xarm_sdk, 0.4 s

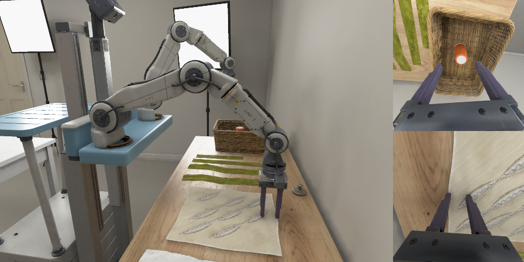R 813 -228 899, 0 0 -100, -100 1 0, 34. L 669 399 1104, 15 4 -99, -23 97 1, 76. Camera 713 -944 1374, -18 94 -28, 98 18 -1
right.set_servo_cartesian([813.5, -228.0, 898.7, 179.9, -0.3, -90.7])
right.set_gripper_position(358)
left.set_servo_cartesian([669.4, 399.0, 1103.9, 179.6, 9.2, -166.9])
left.set_gripper_position(809)

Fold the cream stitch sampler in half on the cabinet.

right.set_servo_cartesian([812.7, -227.4, 893.2, 180.1, 0.2, -90.3])
left.set_servo_cartesian([669.5, 399.0, 1103.9, 179.7, 9.2, -166.9])
